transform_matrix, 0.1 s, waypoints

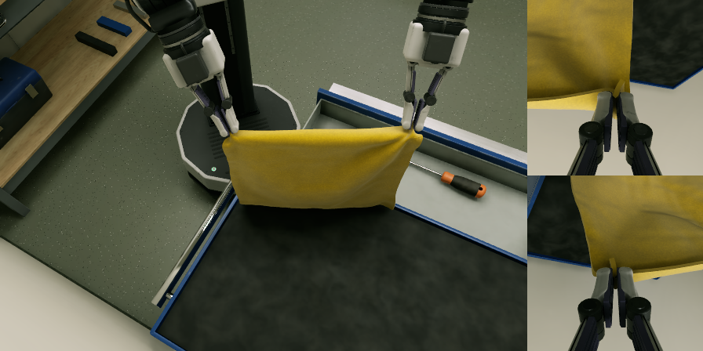R 706 -91 1255, 49 19 -85, 7 96 26, 3. L 789 179 1257, 51 -30 -81, 50 87 -1, 4. Camera 1087 -117 1766, -47 9 -88, 28 96 -5
right matrix: -0.868 0.072 0.492 0.706 0.187 0.964 0.188 -0.091 -0.461 0.255 -0.850 1.255; gripper: 0.003
left matrix: -0.703 0.499 0.508 0.789 0.400 0.867 -0.297 0.179 -0.588 -0.006 -0.809 1.257; gripper: 0.004

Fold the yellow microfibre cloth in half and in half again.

right matrix: -0.827 0.083 0.556 0.743 0.168 0.980 0.103 -0.103 -0.536 0.179 -0.825 1.234; gripper: 0.000
left matrix: -0.672 0.490 0.556 0.828 0.394 0.871 -0.293 0.166 -0.627 0.022 -0.778 1.235; gripper: 0.000
